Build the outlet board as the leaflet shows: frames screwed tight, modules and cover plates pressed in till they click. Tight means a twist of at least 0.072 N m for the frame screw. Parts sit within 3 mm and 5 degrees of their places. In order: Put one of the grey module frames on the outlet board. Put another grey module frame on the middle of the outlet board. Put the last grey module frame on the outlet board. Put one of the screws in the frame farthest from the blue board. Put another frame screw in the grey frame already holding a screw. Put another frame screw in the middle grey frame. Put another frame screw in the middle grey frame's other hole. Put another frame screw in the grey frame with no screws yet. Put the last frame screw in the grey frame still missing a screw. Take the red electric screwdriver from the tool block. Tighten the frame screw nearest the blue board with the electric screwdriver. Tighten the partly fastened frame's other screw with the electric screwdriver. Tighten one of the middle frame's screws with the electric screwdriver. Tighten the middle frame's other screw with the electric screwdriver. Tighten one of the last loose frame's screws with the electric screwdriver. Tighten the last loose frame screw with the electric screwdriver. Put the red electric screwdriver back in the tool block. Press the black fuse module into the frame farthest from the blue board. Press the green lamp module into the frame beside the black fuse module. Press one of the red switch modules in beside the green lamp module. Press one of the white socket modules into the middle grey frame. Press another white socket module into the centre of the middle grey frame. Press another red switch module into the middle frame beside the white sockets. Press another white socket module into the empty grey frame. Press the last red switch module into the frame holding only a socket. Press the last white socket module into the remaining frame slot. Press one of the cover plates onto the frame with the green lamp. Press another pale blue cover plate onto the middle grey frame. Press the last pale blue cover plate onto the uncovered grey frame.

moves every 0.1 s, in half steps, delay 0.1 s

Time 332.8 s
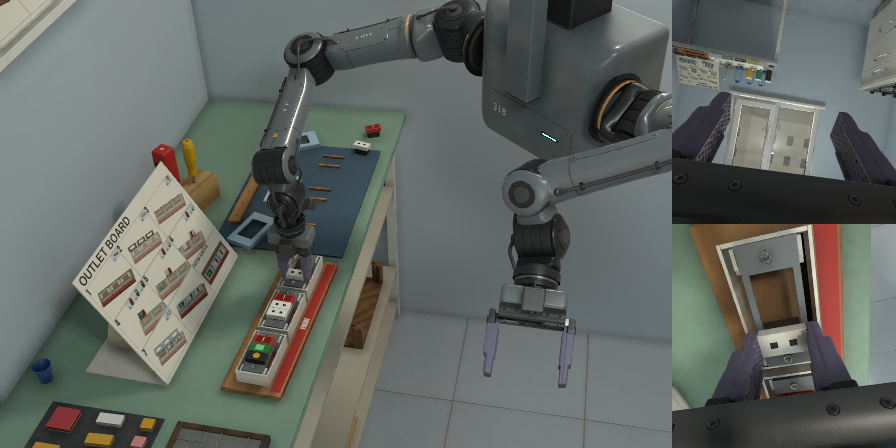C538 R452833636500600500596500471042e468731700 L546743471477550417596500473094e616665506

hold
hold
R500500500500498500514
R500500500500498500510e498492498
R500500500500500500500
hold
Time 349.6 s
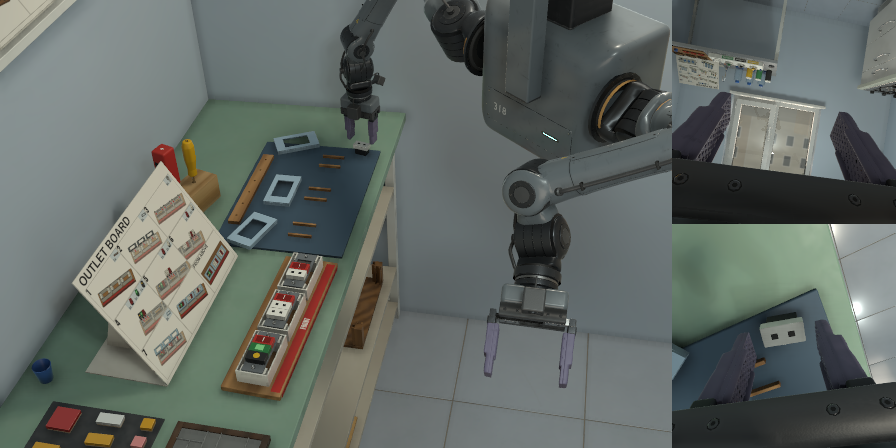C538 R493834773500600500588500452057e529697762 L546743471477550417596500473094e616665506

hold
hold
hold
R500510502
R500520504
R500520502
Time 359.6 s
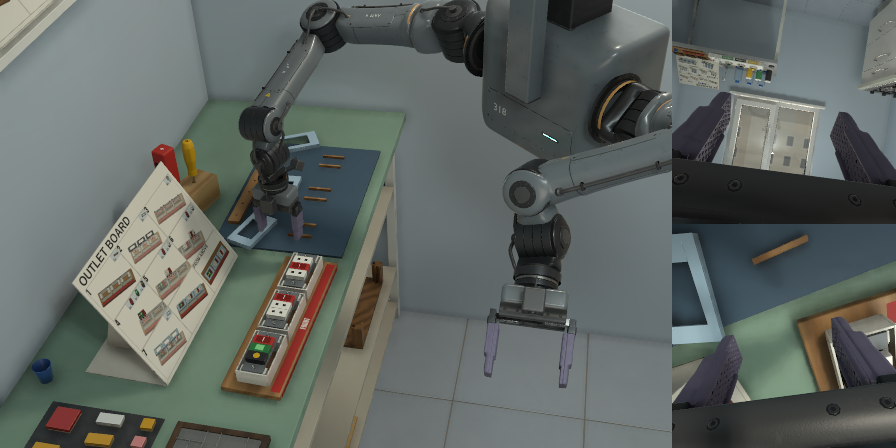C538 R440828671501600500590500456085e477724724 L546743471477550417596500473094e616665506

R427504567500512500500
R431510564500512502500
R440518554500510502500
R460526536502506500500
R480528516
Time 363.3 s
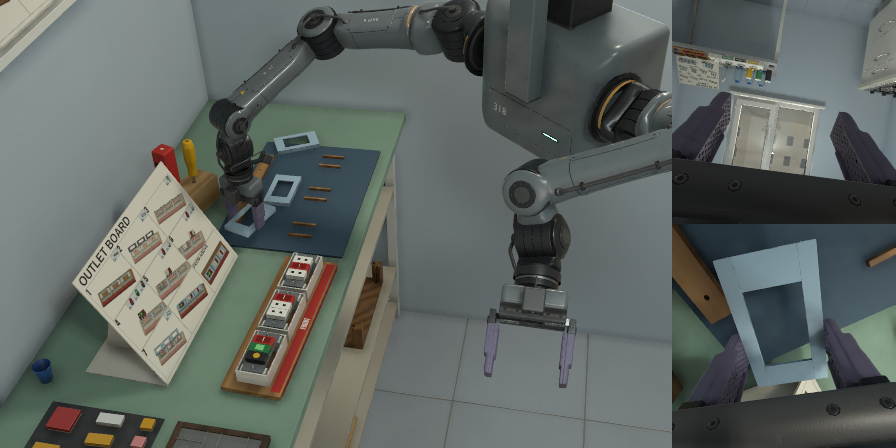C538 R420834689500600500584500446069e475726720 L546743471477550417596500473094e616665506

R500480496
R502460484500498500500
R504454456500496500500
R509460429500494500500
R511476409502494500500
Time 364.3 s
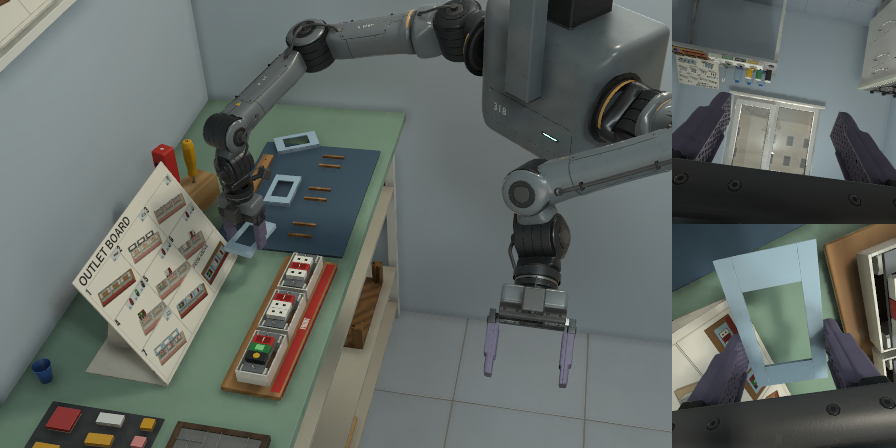C538 R424824654500600501589500454069e469727707 L546743471477550416596500473094e616665506

R512498397500494500500
R512502397500494500500
R512502397500492500500
R510502395500492500500
R512500397500494502500
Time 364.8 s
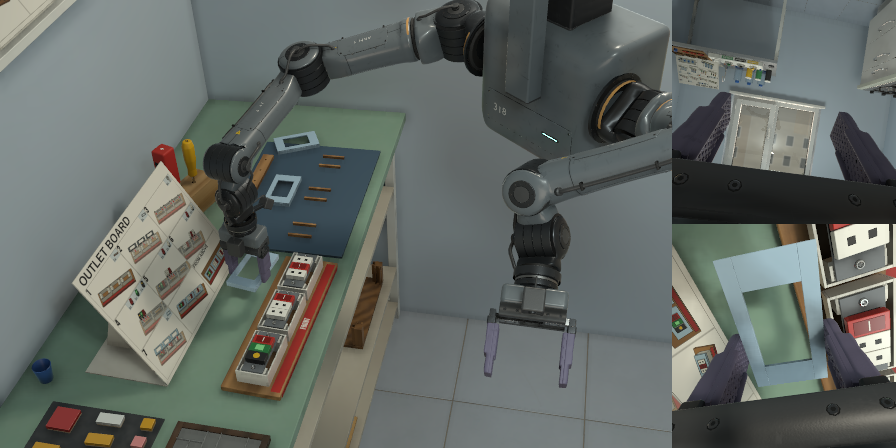C538 R428824625500600500592500460069e465729685 L546743471477550416596500473094e616665506

R512498403500494502500
R509500404500492500500
R510500402500492500500
R512500399500494500500
R512504403500494500500
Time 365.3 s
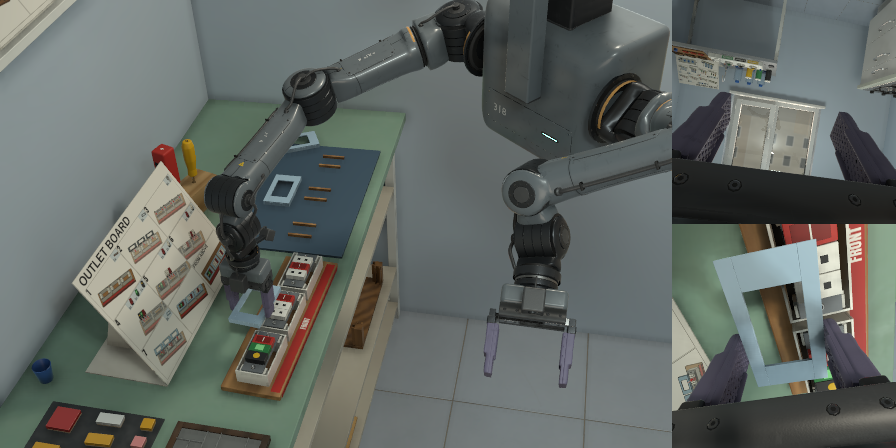C538 R431824597500600500594500466069e468730657 L546743471477550416596500473094e616665506

R509506429500494500500
R506508458
R505510474500498502500e531502449
R505510474e542506444
R503508470e548508440
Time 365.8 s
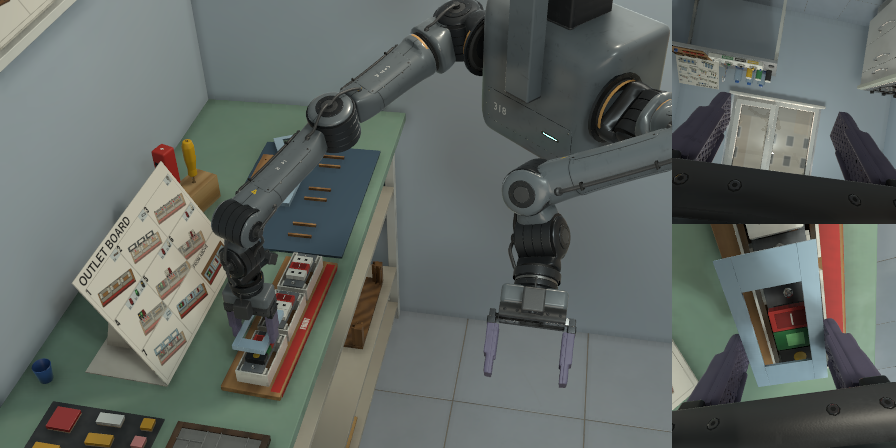C538 R433826582500600500595500470069e480731632 L546743471477550416596500473094e616665506

R503512470500498500500
R500520476
R499526486
R500518496
hold
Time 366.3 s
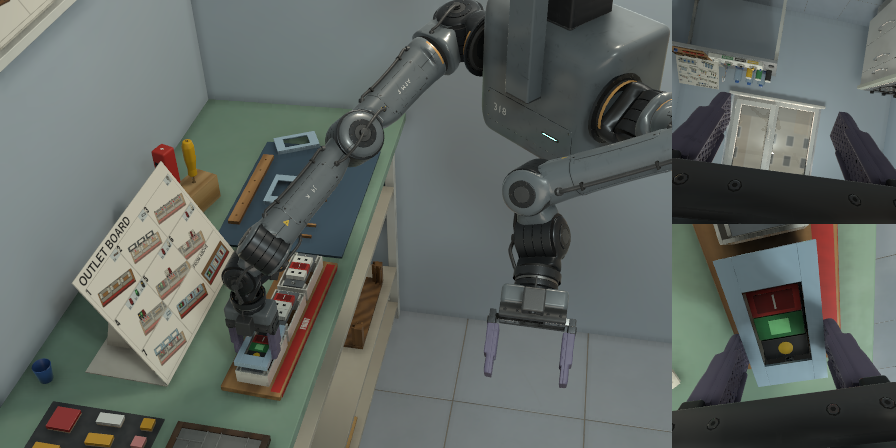C538 R434830576500600500596500471069e490735622 L546743471477550416596500473094e616665506

hold
hold
R500502500
R498504500
R498506498
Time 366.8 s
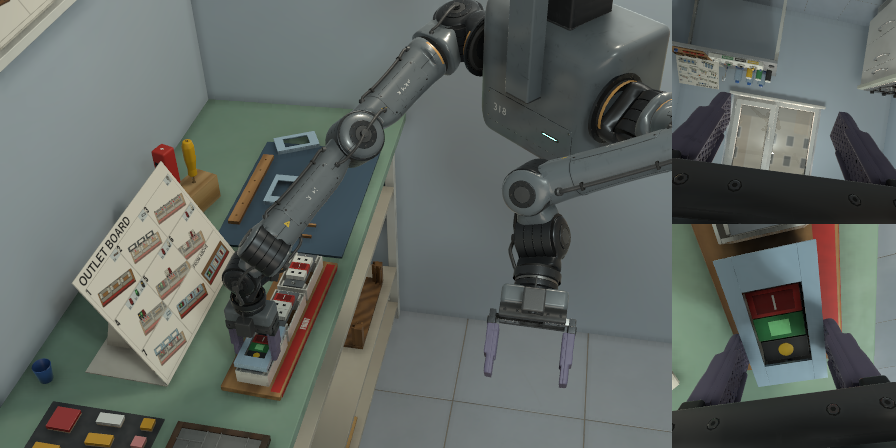C538 R434831576500600500596500471069e490735622 L546743471477550417596500473094e616665506

R500506500e496498504
R500504500e491492505
R498502500e493494505
R500504498
R500506498
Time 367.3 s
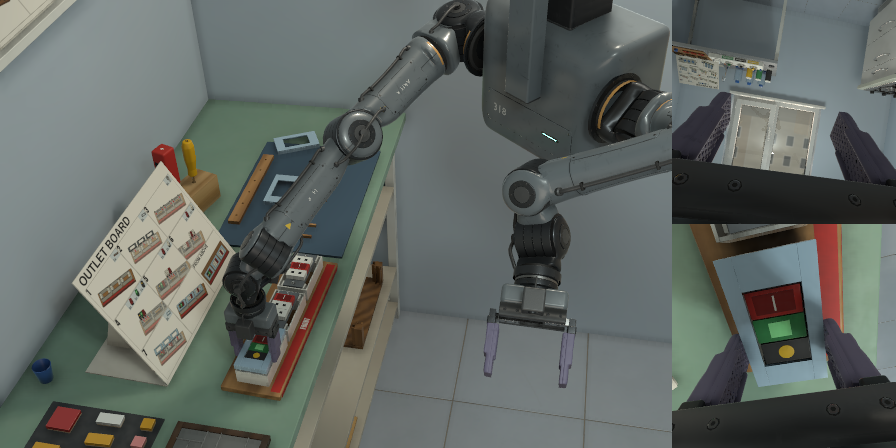C538 R434832576500600500596500471069e489734623 L546743471477550417596500473094e616665506

R500504500
R500504500
R500502500
hold
hold
R500502500
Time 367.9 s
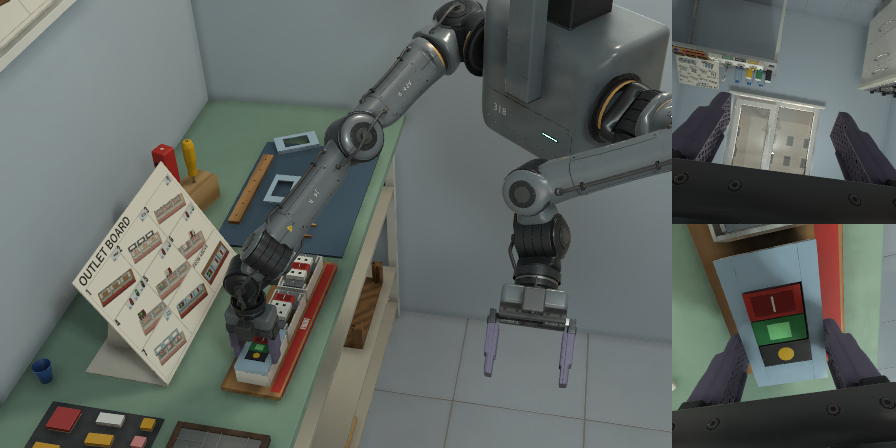C538 R434833576500600500596500471069e489735623 L546743471477550417596500473094e616665506

R500504500
R500506500502502500500
R500508500
R500510500
hold
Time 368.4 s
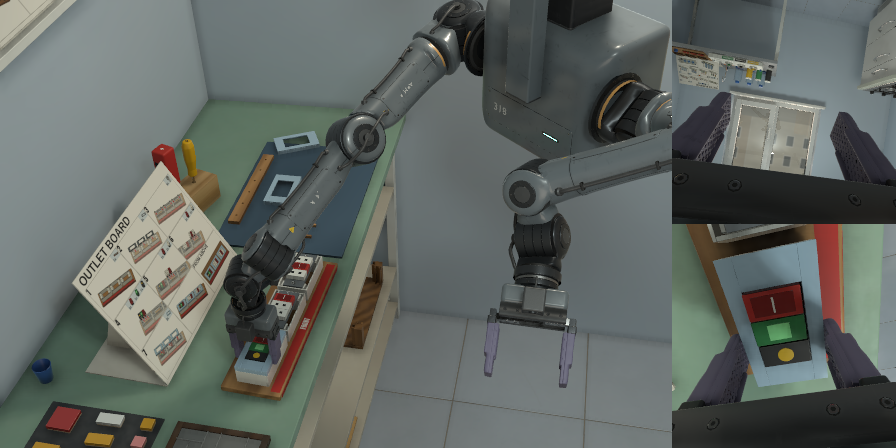C538 R434833576500600500596500471069e490736623 L546743471477550417596500473094e616665506

hold
hold
R500506500
R500502500500502502514
R500502500500502502510
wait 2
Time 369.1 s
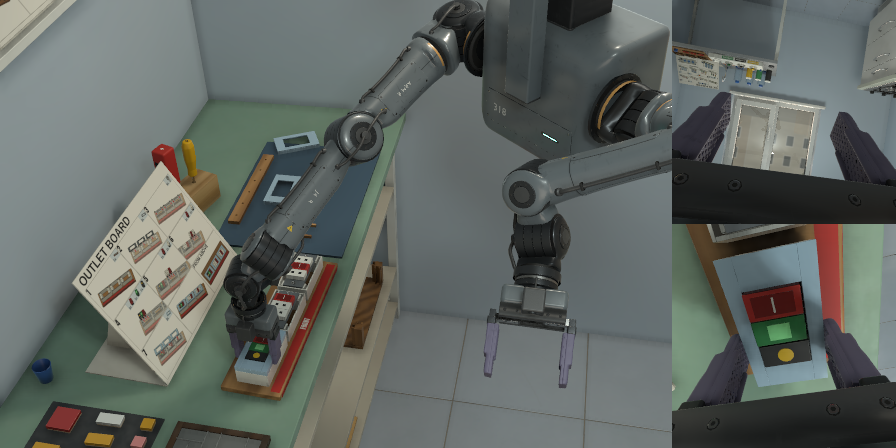C538 R434833576500600500596500471069e489735623 L546743471477550417596500473094e616665506

hold
hold
hold
hold
R500476504
R503454512500500500506
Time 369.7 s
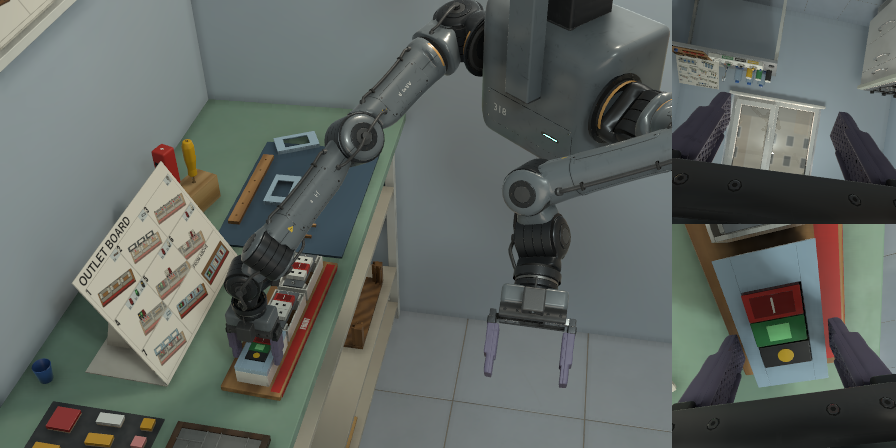C538 R434834576500600500595501470079e490736623 L546743471477550417596500473094e616665506

R508444525
R514444538
R518446546
R528460565500498498500e443472607
R540474586e449488626
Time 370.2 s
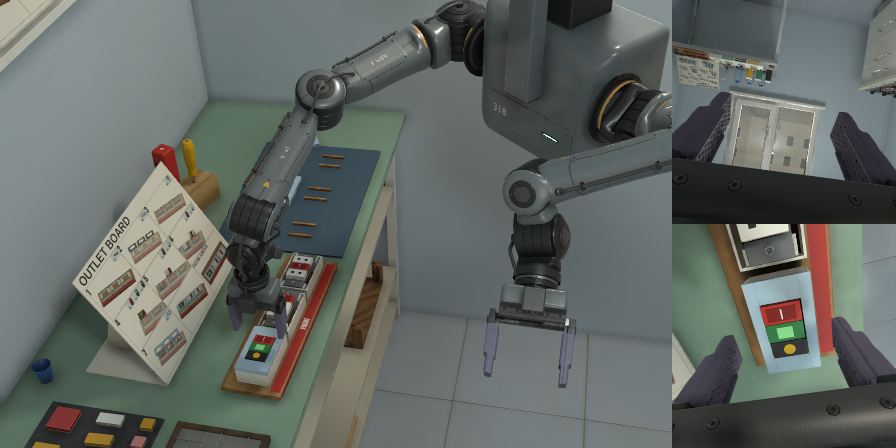C538 R437820584499600500595501470085e472720641 L546743471477550417596500473094e616665506

R543490599e462496625
R542500603
R540502600500498498500
R538502600
R540502600
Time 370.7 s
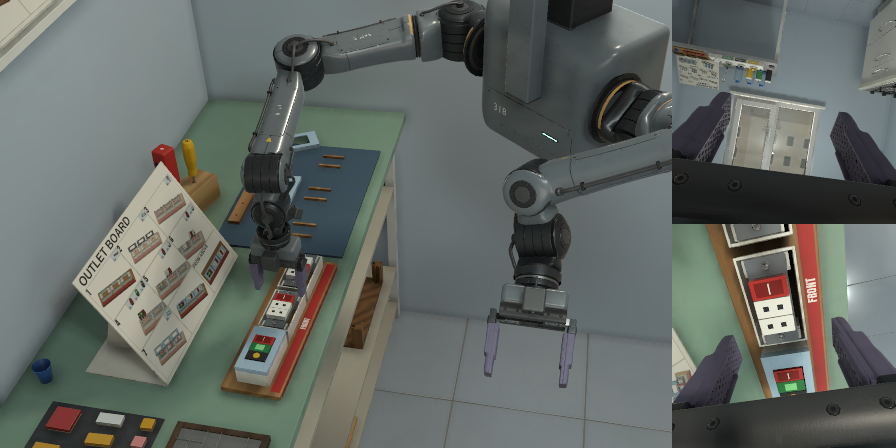C538 R447816610499600500596501471085e463718675 L546743471477550417596500473094e616665506

R544502603
R544502601500498498500
R541502598e521488593
R537500598
R534496600
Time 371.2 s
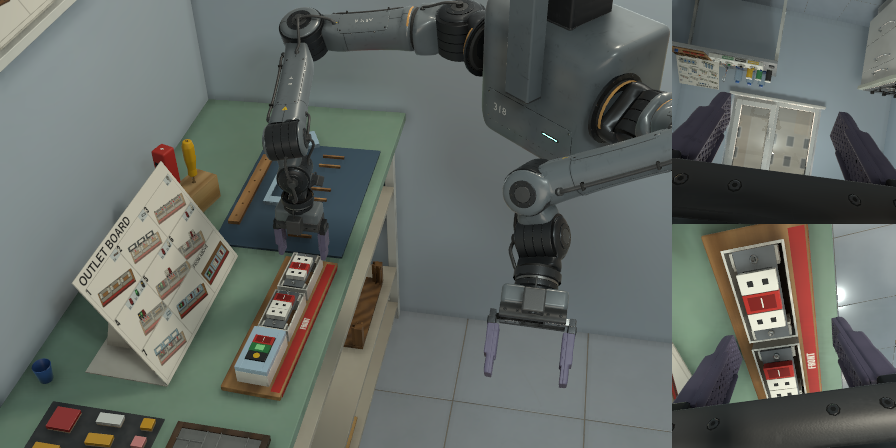C538 R458816635499600500596501472085e466717704 L546743471477550417596500473094e616665506

R532498606
R528500605500498498500
R522500607
R513502608502498500500
R504502607
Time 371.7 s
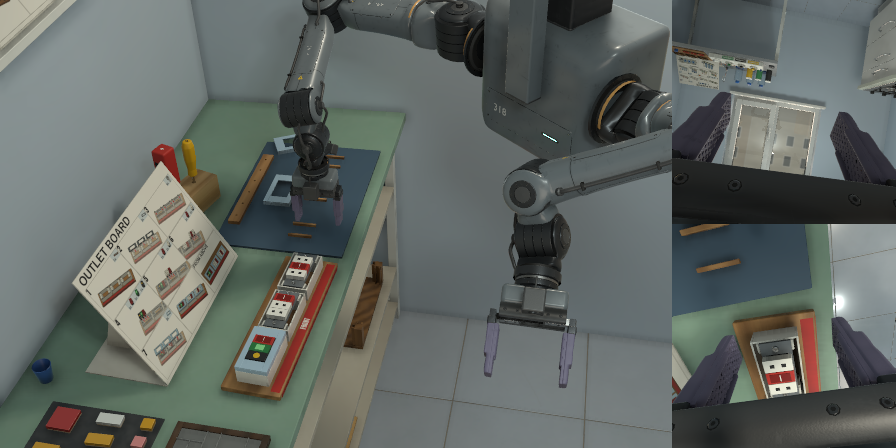C538 R466816664500600500596500473085e481715732 L546743471477550417596500473094e617665506

R495500608
R481500609
R470502606
R456502600500498500500
R446500595
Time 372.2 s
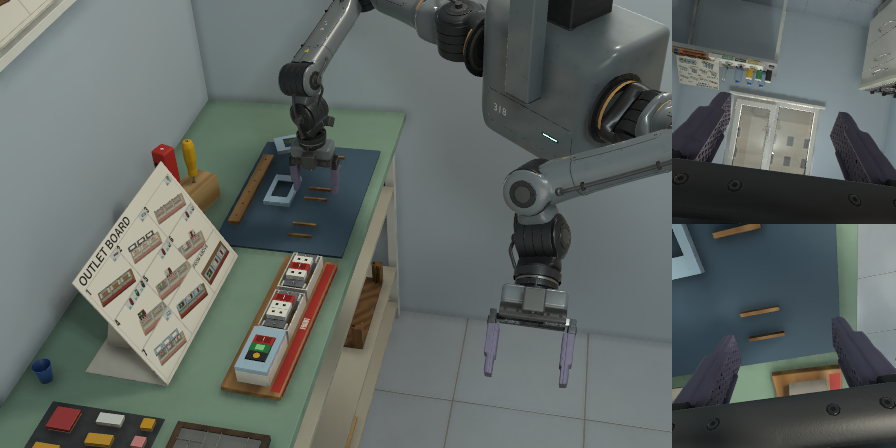C538 R463816697500600500597500474085e500712750 L546743471477550417596500473094e616665506

R439498590500500500500
R435500586
R434512580
R440532575
R456558562
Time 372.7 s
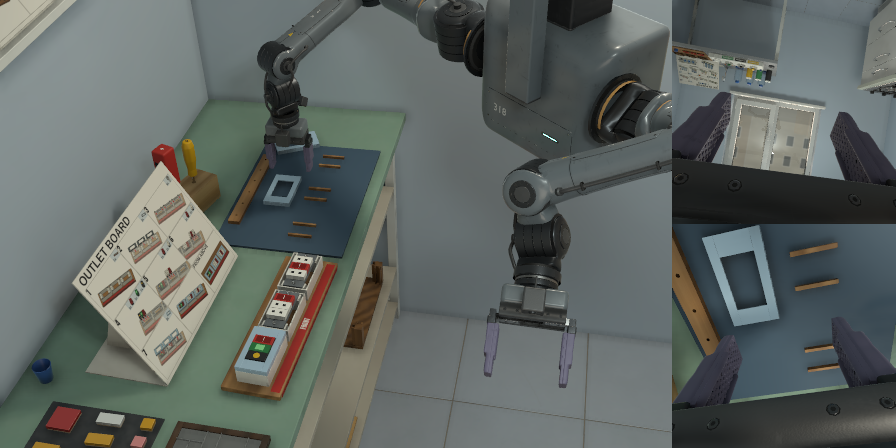C538 R446817722500600500597500475085e503711752 L546743471477550417596500473094e616665506

R472574543
R488566521
R497548506
R500524500
R500508500500498500500
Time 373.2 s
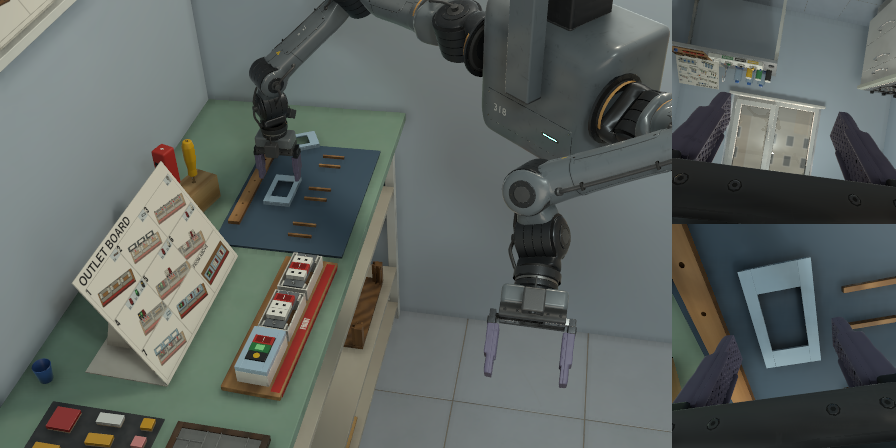C538 R439833732500600500597500475085e494715746 L546743471477550416596500473094e616665506

hold
hold
R502518498500502502500
R502536498
R502538500
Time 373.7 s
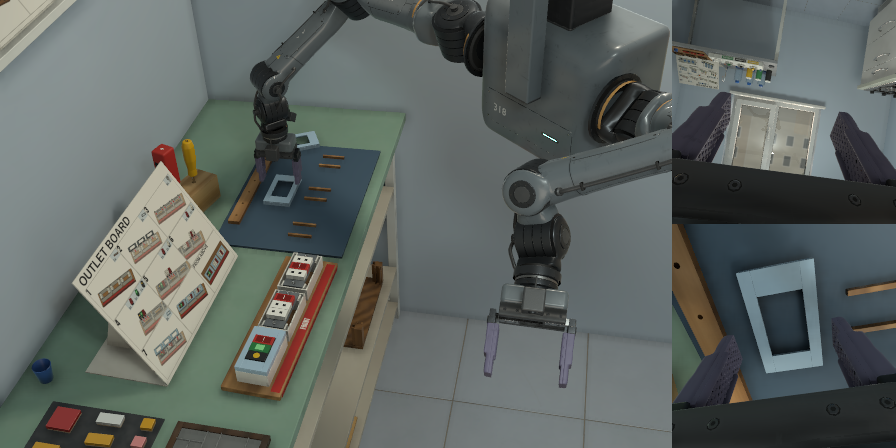C538 R439835732500600500597500475085e493716745 L546743471477550417596500473094e616665506

R500530500
R500518500
R502510500
R500506500
hold
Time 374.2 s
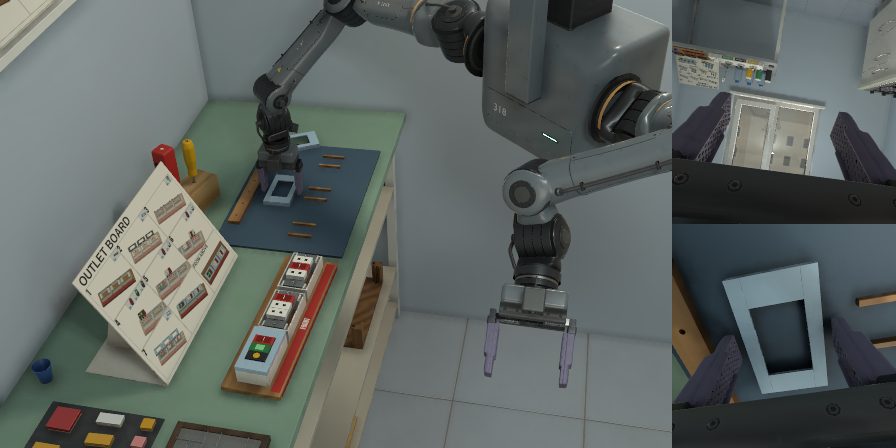C538 R439843732500600500597500475085e490718742 L546743471477550417596500473094e616665506

R500500500
R500500502500500500460
R500500500500500500460
R500500500500500500460
R500500500500500500460
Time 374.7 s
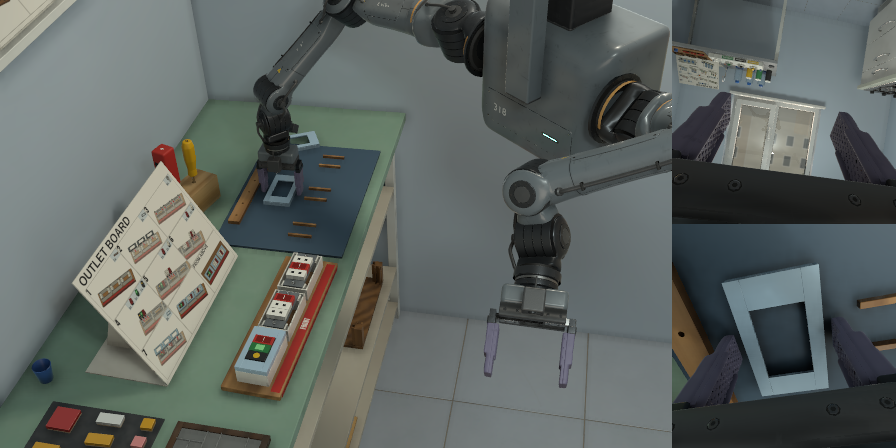C538 R439843732500600500597500475080e490719742 L546743471477550417596500473094e616665506

R500500500500500500490
R500500500500500500490
R500498500500500500490
R500492500
R500484500
R500472500
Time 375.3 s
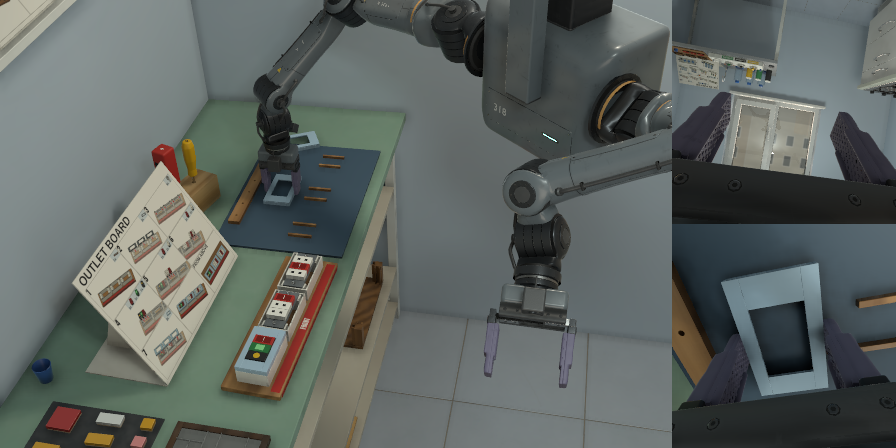C538 R439843732500600500597500475069e491718742 L546743471477550417596500473094e616665506

R500464500
R500466502
R500474500
R500486500
hold
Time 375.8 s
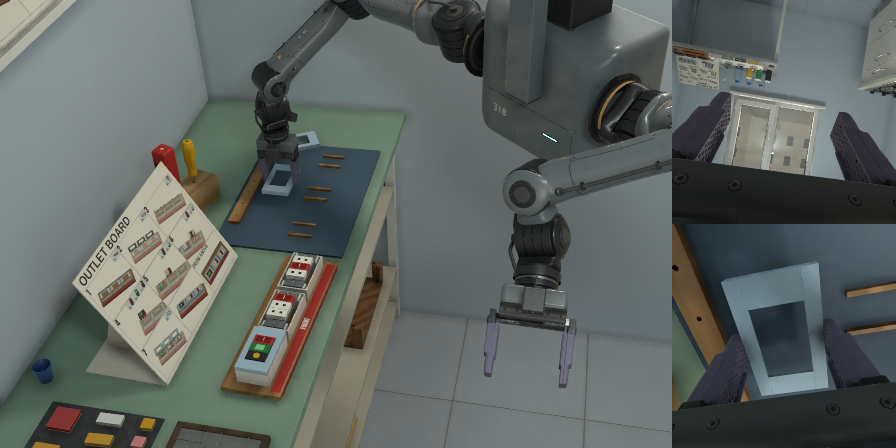C538 R439834732499600500597501475069e494715746 L546743471477550417596500473094e616665506

hold
hold
hold
R501476494
R502456482
R503454454
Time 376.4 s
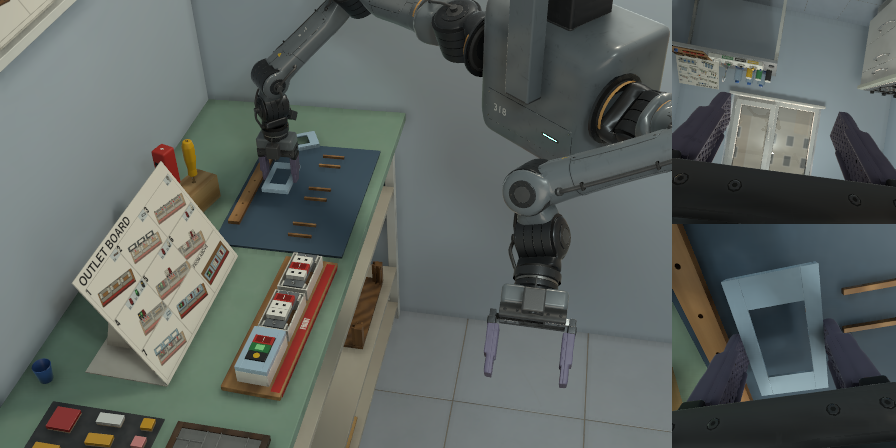C538 R440832731499600500597500475069e495714747 L546743471477550416596500473094e616665506

R502464418500502500500
R500480398
R500494394
R502498394
R502500394
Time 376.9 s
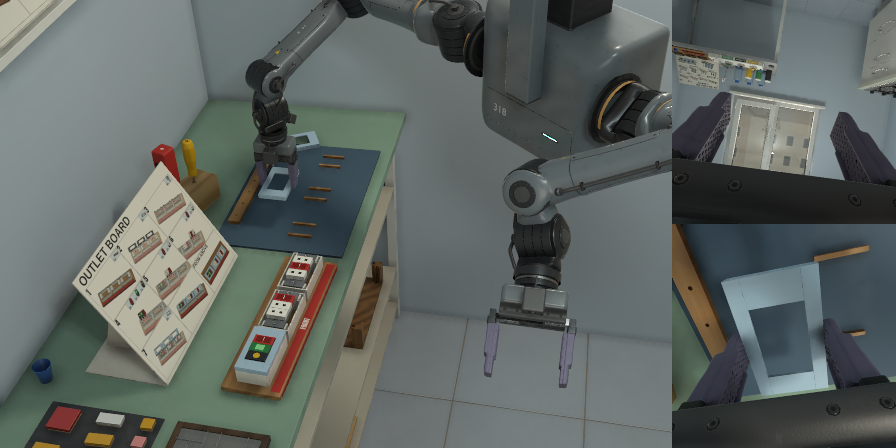C538 R440824713499600500597501474069e492714744 L546743471477550416596500473094e616665506

R505500392500502498500
R509500390e451508447
R507498388e452508441
R503496390e454510437
R505500392
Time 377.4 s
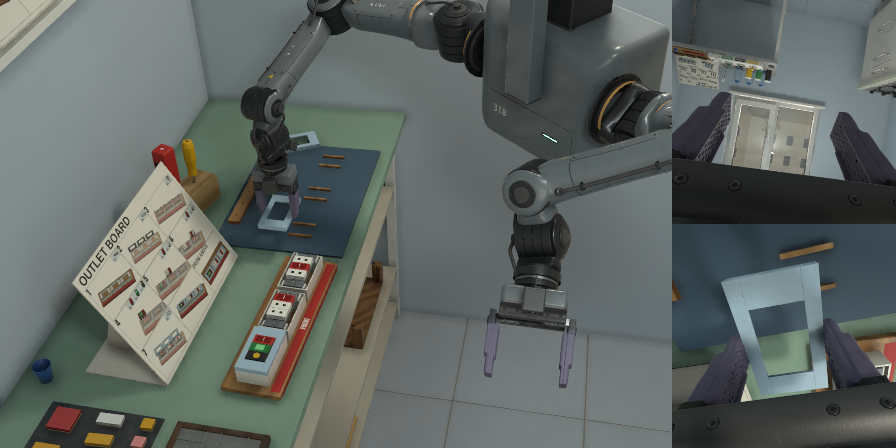C538 R442823679500600500596500473069e480718731 L546743471477550416596500473094e616665506

R503500390
R503500390500502500500
R505500390
R507498392
R506498394
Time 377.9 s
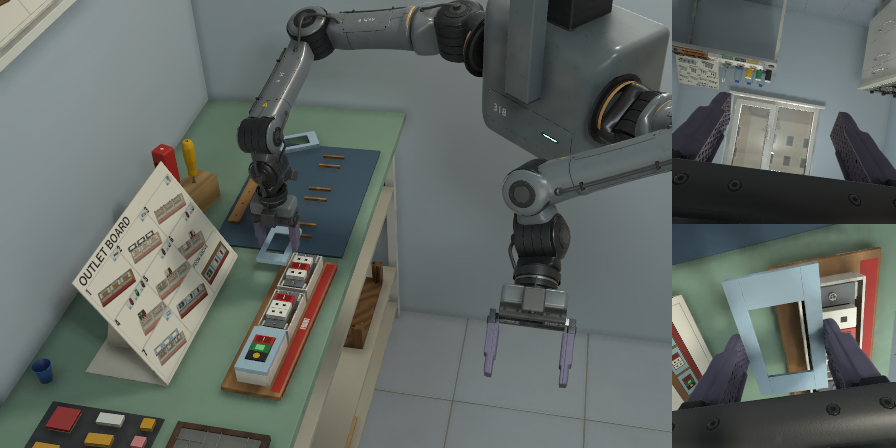C538 R443823652500600500596500472069e469722709 L546743471477550416596500473094e616665506

R504500396
R504504396500502500500e485508404
R504512398e492510401
R503520408e499516407
R502530440
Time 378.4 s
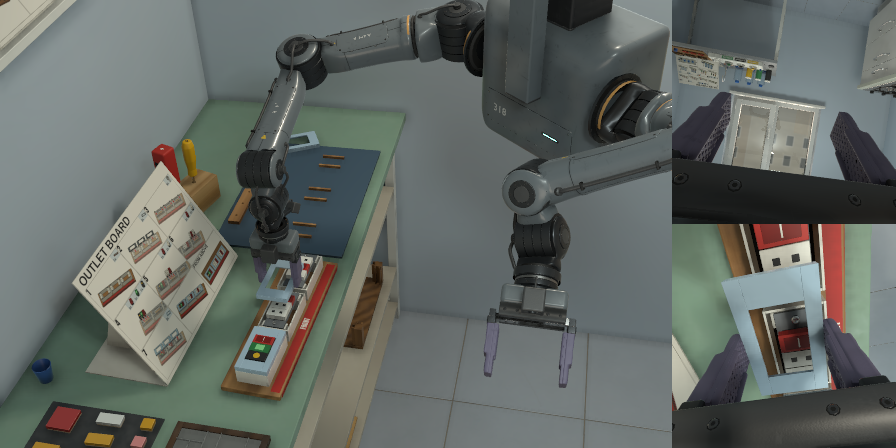C538 R444824619500600501596500471069e464726682 L546743471477550416596500473094e616665506

R499534470
R499522492
hold
R500500500
hold
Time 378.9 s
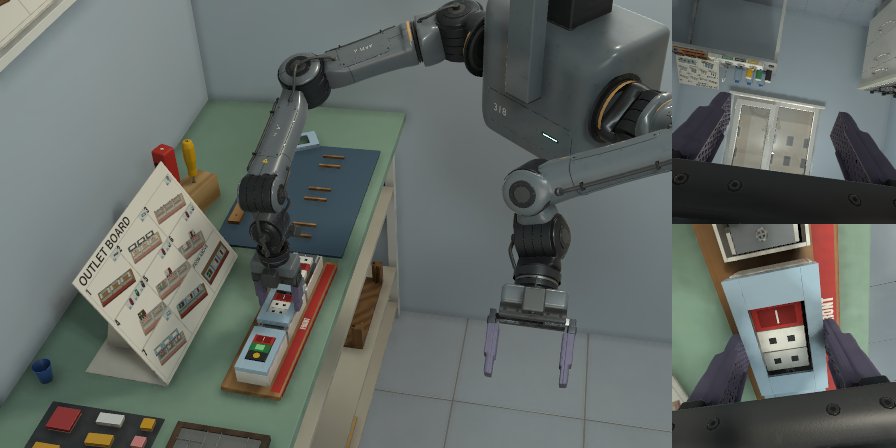C538 R445830610500600500596500471069e465729673 L546743471477550416596500473094e616665506

R500500500
R498502500498500500500
R496504500
R498504500
R500504500
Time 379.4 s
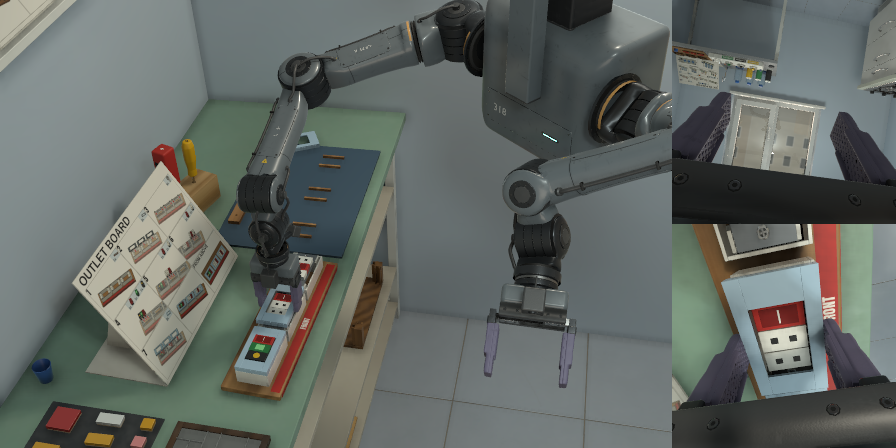C538 R444831610500600500596500471069e465730673 L546743471477550417596500473094e616665506

R500506500
R500506500
R500504500
R498504500
R498504502
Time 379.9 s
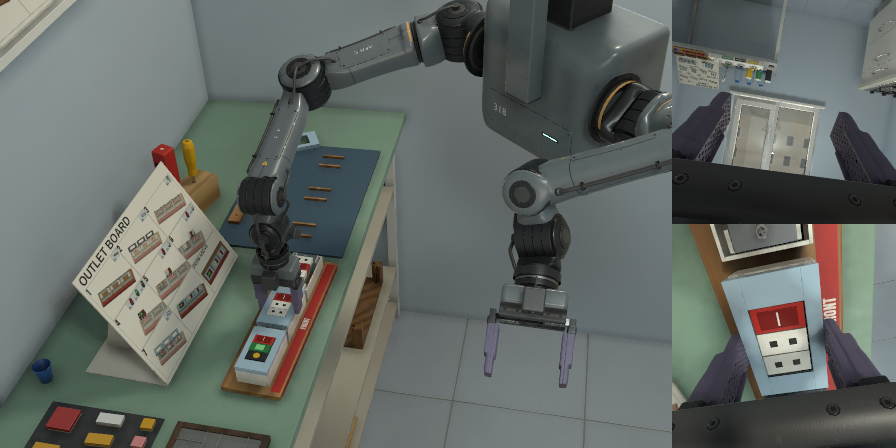C538 R444832610500600499596500471069e465730673 L546743471477550417596500473094e616665506

R500502502
hold
R500500500
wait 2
R500504500
R502506500
R502506500
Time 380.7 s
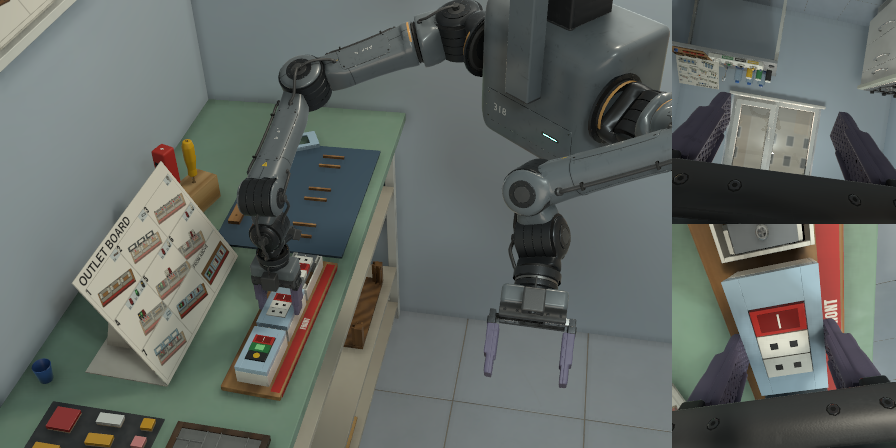C538 R444833610500600500596500471069e465731673 L546743471477550417596500473094e616665506

R500508500500500500500
R502510500
R502512500
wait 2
R500508500
R500504500500500500514
R500502500500500500510
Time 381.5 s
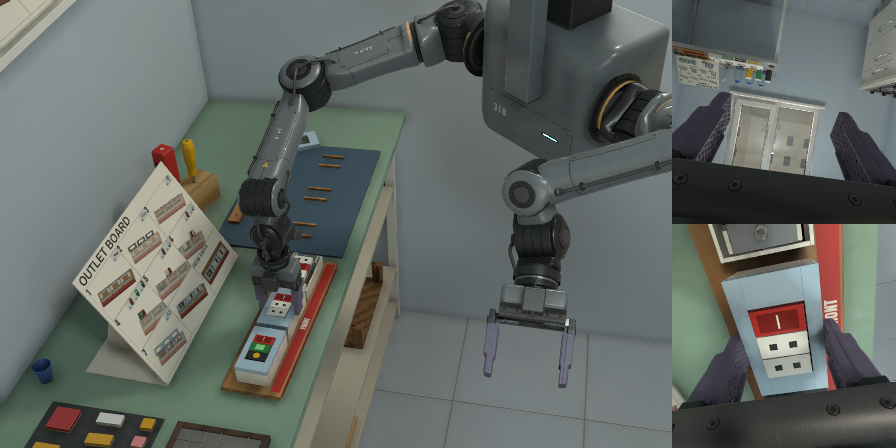C538 R444833610500600500596500471069e465731672 L546743471477550417596500473094e616665506

hold
hold
hold
hold
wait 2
R502476504
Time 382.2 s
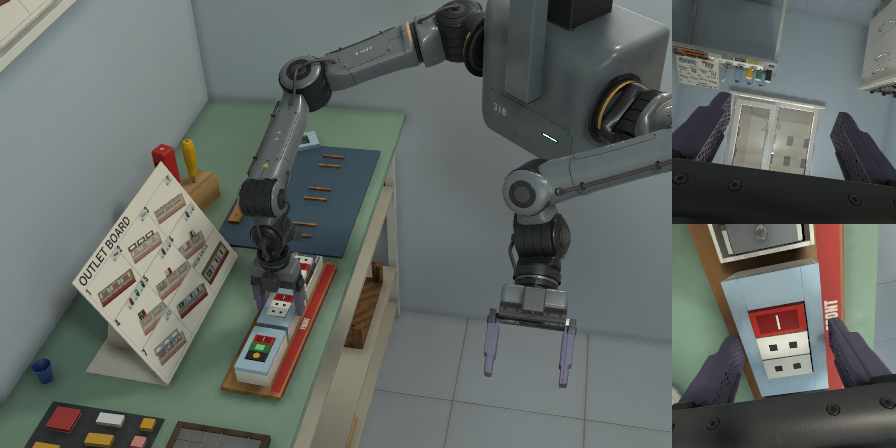C538 R444834610500600500596500471079e465731672 L546743471477550417596500473094e616665506

R505452513500502500506
R510442539500508500500
R523448571500514500500
R529468595500518500500e504478603
R530488605500520498500e512482604
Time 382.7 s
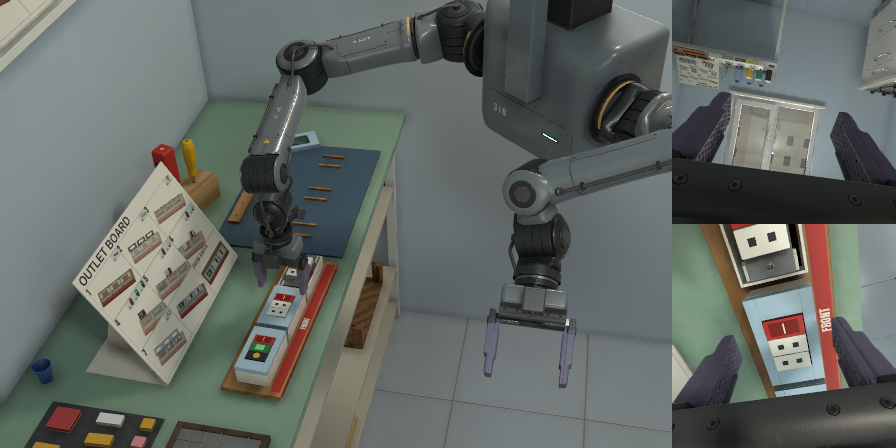C538 R447822619499600500594501466085e464726685 L546743471477550417596500473094e616665506

R530498607500518498500
R524500607500516498500
R517502608500514498500
R512502608500514500500
R505500609500518500500
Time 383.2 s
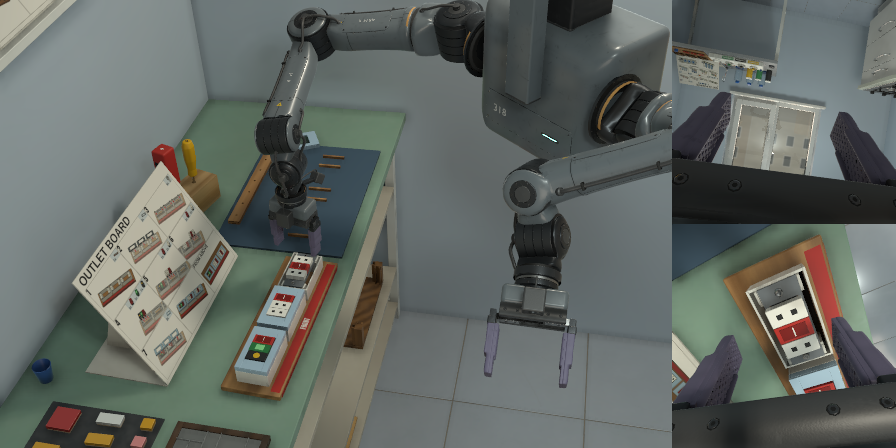C538 R453820646500600500588500452085e471722714 L546743471477550417596500473094e617665506

R501500609500522498500
R502500607500522498500
R502500607500522500500
R499500610502520500500
R495500612500520500500
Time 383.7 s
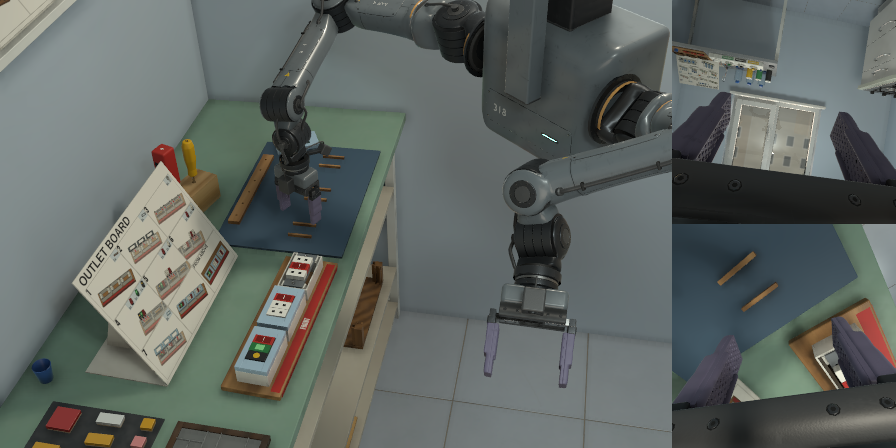C538 R455821679500600500575500434085e485717737 L546743471477550417596500473094e617665506

R495500612500520500500
R495500610500518500500
R493498608500518500500
R493496608500518500500
R493498608500518500500e542488526
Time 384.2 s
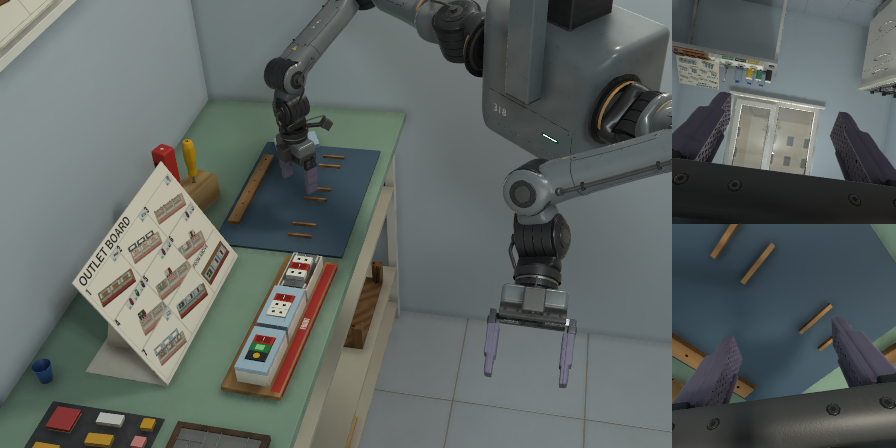C538 R453820710500600500562500422085e500711750 L546743471477550417596500473094e617665506

R493502610500518500500e534494519
R491502608500518500500e528494517
R491502610502520500500
R493504610502520500500
R495502610500518500500
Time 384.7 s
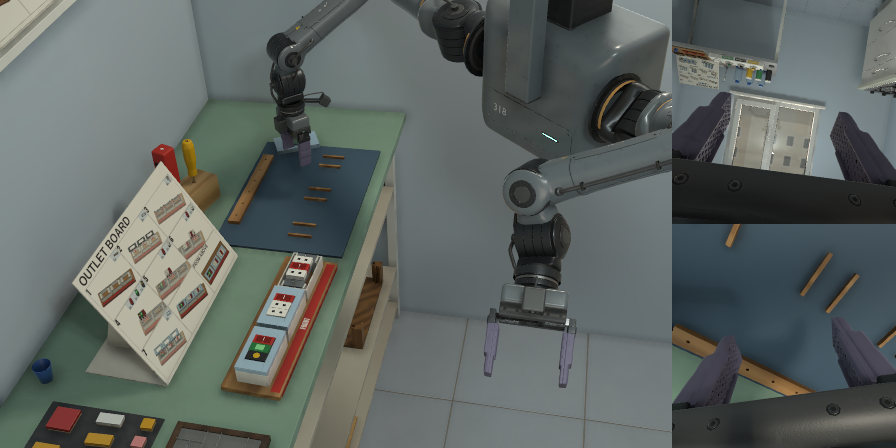C538 R451820741500600500547500412085e509708756 L546743471477550417596500473094e616665506

R491500608500518500500
R487500609502518500500
R490506605502518500500
R494516602500520500500
R495536588500518502500
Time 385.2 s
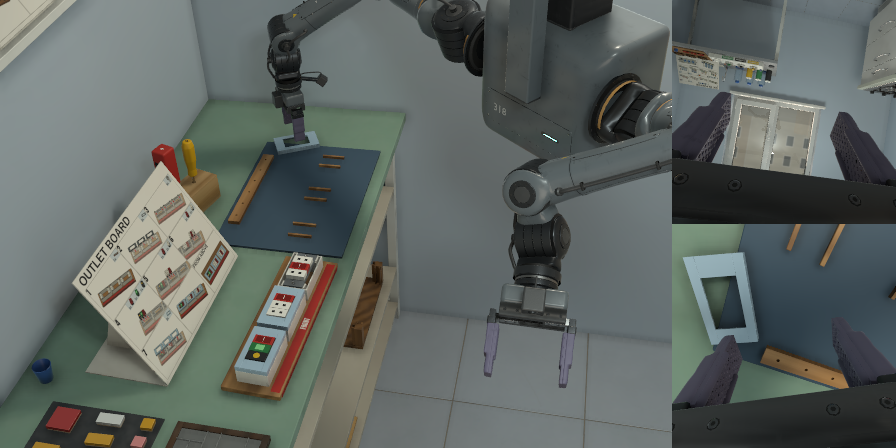C538 R448821771501600500530500405085e507709754 L546743471477550417596500473094e616665506

R493554570502512502500
R496554540
R498544516
R502526504
R502510500
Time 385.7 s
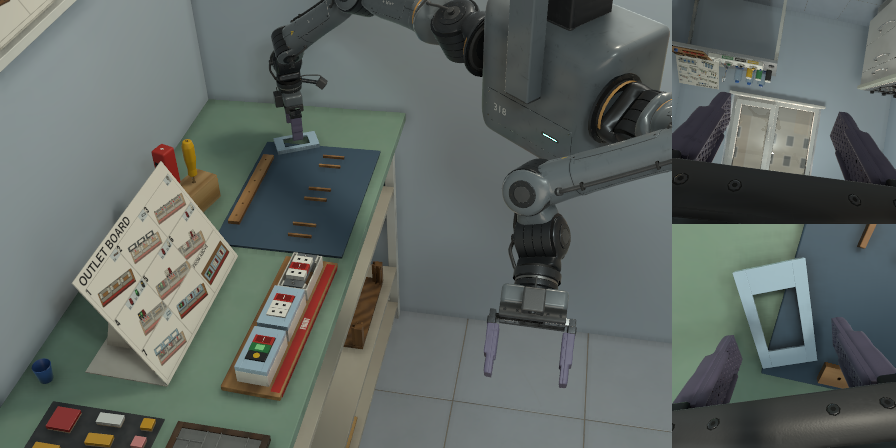C538 R447833787500600500521500402085e496717747 L546743471477550417596500473094e616665506

hold
R500500500
R500502500
R500518502
R500534502
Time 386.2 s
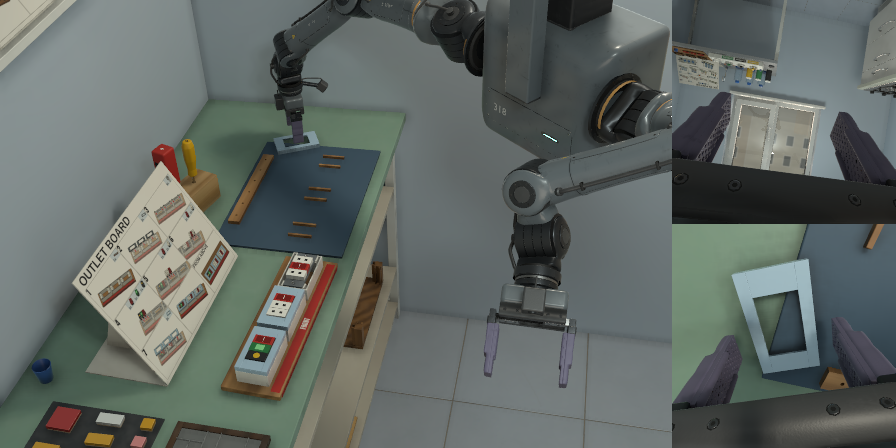C538 R447835787500600500521500402085e496717747 L546743471477550417596500473094e616665506

R502538500
R500532502502500500500
R500520502
R498510500
hold
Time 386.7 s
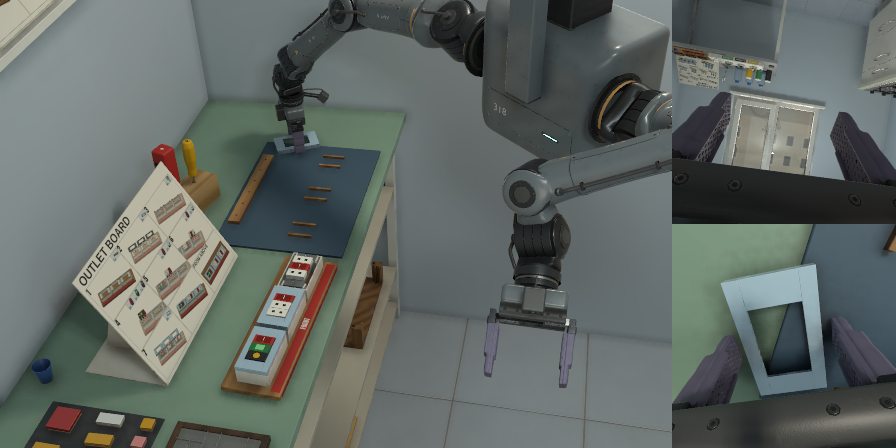C538 R447843788500600501521501402085e493724743 L546743471477550417596500473094e616665506

R498502500
R500502500500500500460
R500500500500500500460
R500500500500500500460
hold
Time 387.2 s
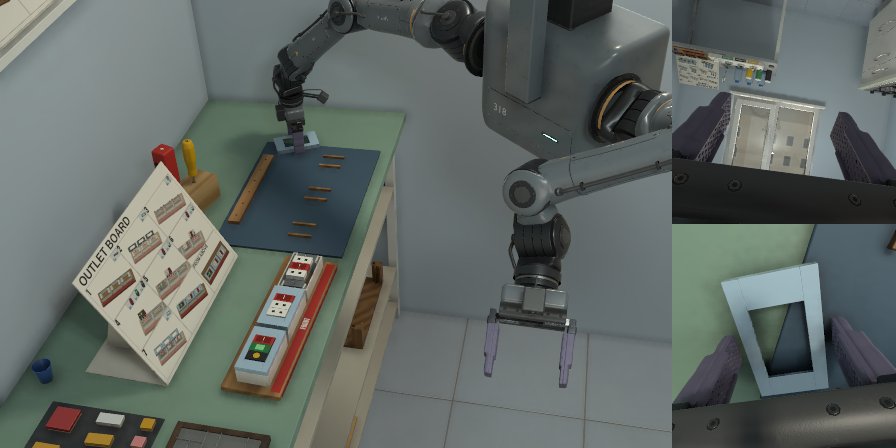C538 R447843788500600501521501402081e492724743 L546743471477550417596500473094e616665506

R500500500500500500460
R500500500500500500490
R500498500500500500490
R500492500500500500490
R500484500
R500470502
